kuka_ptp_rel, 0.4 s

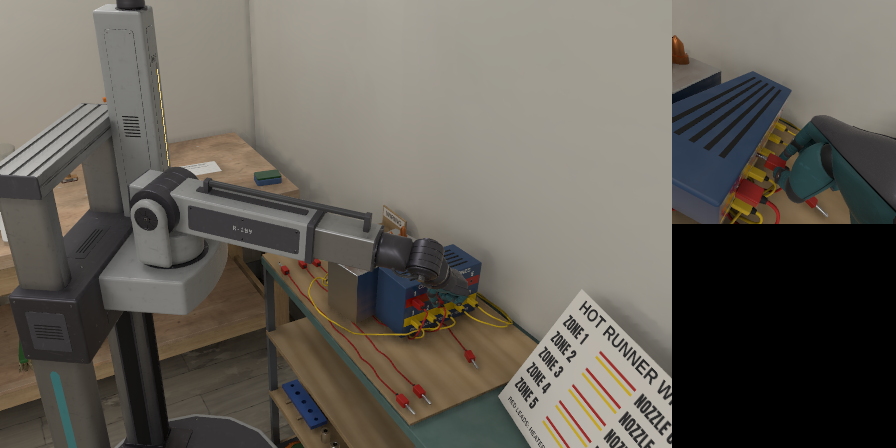R joints 11 86 110 38 -73 -49, 675 12 972, -17 22 -96, 80 60 0, 0, tips 15 40 120, 15 64 122, 7 32 70, -8 28 64, -17 31 56. Torso joints 704. Base. Camera 555 -1292 1884, -8 87 -48, 99 10 1

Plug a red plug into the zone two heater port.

PTP_REL {A1 -0.41, A2 -0.06, A3 -5.4, A4 -0.06, A5 0.30, A6 0.29}
